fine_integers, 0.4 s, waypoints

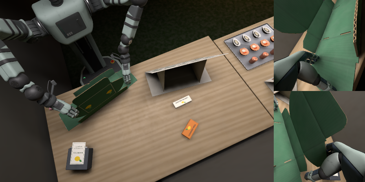R 543 -243 968, -5 -2 -100, 87 48 -5, 66, tips 13 0 105, 17 79 105, 3 78 105, -10 79 102. L 455 135 792, 4 -2 -100, -89 46 -4, 81, tips 12 11 103, 18 -89 104, 3 -91 105, -11 -90 102. Base. Camera 928 -10 1732, -33 15 -93, 54 84 -6
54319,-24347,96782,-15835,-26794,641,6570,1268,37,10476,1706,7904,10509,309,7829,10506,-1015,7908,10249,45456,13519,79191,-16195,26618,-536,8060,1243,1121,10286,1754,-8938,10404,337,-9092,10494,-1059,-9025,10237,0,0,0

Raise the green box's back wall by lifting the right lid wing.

51301,-25112,95475,-14649,-27791,109,6526,1276,18,10473,1807,7785,10512,313,7849,10507,-1020,7865,10251,45433,13586,78167,-16215,26612,-595,7414,1644,-379,10587,1755,-8899,10402,332,-8985,10517,-1053,-9021,10241,-17,1,-1
